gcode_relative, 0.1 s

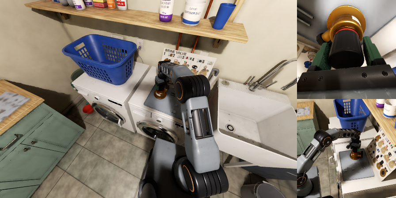R 565 268 109, 0 0 -100, -68 74 0, 66. Base. Camera 9 190 698, 55 19 -81, 32 -95 0

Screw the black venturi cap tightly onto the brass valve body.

G91 G1 X0.0 Y0.0 Z0.0 A0.0 B0.0 C1.8 S65.5
